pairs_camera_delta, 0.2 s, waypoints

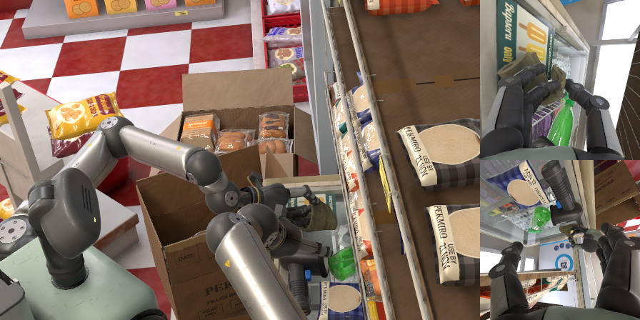R 101 168 1563, 32 24 92, -92 -15 36, 122, tips 0 -71 145, 23 69 147, 0 69 147, -23 69 147. L 162 105 1835, 85 11 52, 43 -72 -55, 3, tips 0 14 146, 23 -31 151, 0 -6 144, -23 -23 152. Camera 2109, -11 -78 -61

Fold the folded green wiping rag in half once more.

R: position x=+0 y=+0 z=+0 grip=-1 thumb thumb_x=+0 thumb_y=+0 thumb_z=+0 index index_x=+0 index_y=+0 index_z=+0 middle middle_x=+0 middle_y=+0 middle_z=+0 ring ring_x=+0 ring_y=+0 ring_z=+0 | L: position x=+0 y=+0 z=+0 rotation rx=+0.1 ry=+0.0 rz=+0.0 grip=-3 thumb thumb_x=+0 thumb_y=-5 thumb_z=-2 index index_x=+0 index_y=+5 index_z=-1 middle middle_x=+0 middle_y=+7 middle_z=-3 ring ring_x=+0 ring_y=+3 ring_z=-1
